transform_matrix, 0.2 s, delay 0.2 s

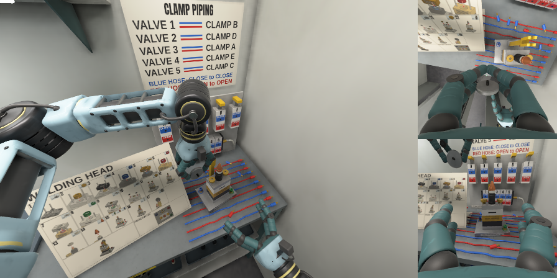R 358 -65 1011, 77 64 7, 64 -77 0, 112, tips 19 -66 131, 19 66 131, -19 66 131, -19 -66 131. L 415 105 1139, 10 9 -99, 66 -75 0, 0, tips 19 5 131, 19 -6 131, -19 -27 131, -19 28 131. Base. Camera 137 13 1476, 77 12 -62, 16 -99 0
right matrix: -0.051 0.642 0.765 0.358 -0.044 -0.767 0.640 -0.065 0.998 -0.001 0.067 1.011; gripper: 0.112; thumb: 0.019 -0.066 0.131; index: 0.019 0.066 0.131; middle: -0.019 0.066 0.131; ring: -0.019 -0.066 0.131
left matrix: 0.745 0.659 0.103 0.415 0.652 -0.752 0.095 0.105 0.139 -0.004 -0.990 1.139; gripper: 0.000; thumb: 0.019 0.005 0.131; index: 0.019 -0.006 0.131; middle: -0.019 -0.027 0.131; ring: -0.019 0.028 0.131
base: 0.000 0.000 0.000

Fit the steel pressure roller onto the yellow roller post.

right matrix: -0.052 0.642 0.765 0.358 -0.044 -0.767 0.640 -0.065 0.998 -0.001 0.068 1.011
left matrix: 0.745 0.659 0.104 0.450 0.653 -0.752 0.093 0.100 0.140 -0.001 -0.990 1.134; thumb: 0.019 -0.003 0.127; index: 0.019 0.007 0.124; middle: -0.019 -0.015 0.127; ring: -0.019 0.015 0.127
